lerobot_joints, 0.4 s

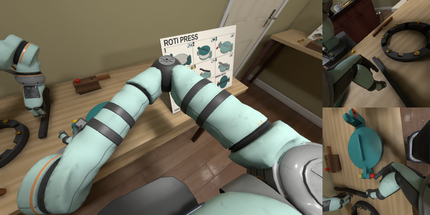R joints 102 12 -80 119 87 -123 -53, 383 136 98, 82 54 -18, 2 -34 -94, 21, tips 13 16 104, 13 63 105, 5 36 62. L joints 110 45 -113 64 -97 118 -5, 562 256 52, 23 23 -95, 97 -3 23, 19, tips 12 -17 105, 13 -61 105, 5 -36 62. Torso joints 204. Base. Camera 159 -32 437, 54 -29 -79, -39 -92 7
{"right_j1.pos": 102.0, "right_j2.pos": 11.6, "right_j3.pos": -79.9, "right_j4.pos": 119.0, "right_j5.pos": 87.0, "right_j6.pos": -123.4, "right_j7.pos": -53.3, "right_grip.pos": 26, "right_thumb_x.pos": 12.8, "right_thumb_y.pos": 15.8, "right_thumb_z.pos": 104.1, "right_index_x.pos": 13.2, "right_index_y.pos": 62.7, "right_index_z.pos": 105.0, "right_middle_x.pos": 5.1, "right_middle_y.pos": 36.5, "right_middle_z.pos": 62.2, "left_j1.pos": 110.3, "left_j2.pos": 45.1, "left_j3.pos": -112.6, "left_j4.pos": 63.8, "left_j5.pos": -97.0, "left_j6.pos": 118.4, "left_j7.pos": -5.0, "left_grip.pos": 23, "left_thumb_x.pos": 12.1, "left_thumb_y.pos": -17.2, "left_thumb_z.pos": 104.9, "left_index_x.pos": 12.9, "left_index_y.pos": -61.2, "left_index_z.pos": 105.1, "left_middle_x.pos": 5.4, "left_middle_y.pos": -36.1, "left_middle_z.pos": 62.0, "t1.pos": 204.2, "forward.pos": 0.0, "left.pos": 0.0, "turn_left.pos": 0.0}

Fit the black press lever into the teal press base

{"right_j1.pos": 102.0, "right_j2.pos": 11.6, "right_j3.pos": -79.9, "right_j4.pos": 119.0, "right_j5.pos": 87.0, "right_j6.pos": -123.4, "right_j7.pos": -53.3, "right_grip.pos": 27, "right_thumb_x.pos": 13.0, "right_thumb_y.pos": 15.7, "right_thumb_z.pos": 104.1, "right_index_x.pos": 13.2, "right_index_y.pos": 62.7, "right_index_z.pos": 104.9, "right_middle_x.pos": 5.1, "right_middle_y.pos": 36.5, "right_middle_z.pos": 62.3, "left_j1.pos": 112.2, "left_j2.pos": 45.2, "left_j3.pos": -114.9, "left_j4.pos": 66.2, "left_j5.pos": -99.9, "left_j6.pos": 116.0, "left_j7.pos": -19.1, "left_grip.pos": 23, "left_thumb_x.pos": 12.3, "left_thumb_y.pos": -17.2, "left_thumb_z.pos": 104.9, "left_index_x.pos": 12.6, "left_index_y.pos": -60.4, "left_index_z.pos": 105.2, "left_middle_x.pos": 5.3, "left_middle_y.pos": -36.2, "left_middle_z.pos": 61.4, "t1.pos": 204.2, "forward.pos": 0.0, "left.pos": 0.1, "turn_left.pos": 0.0}
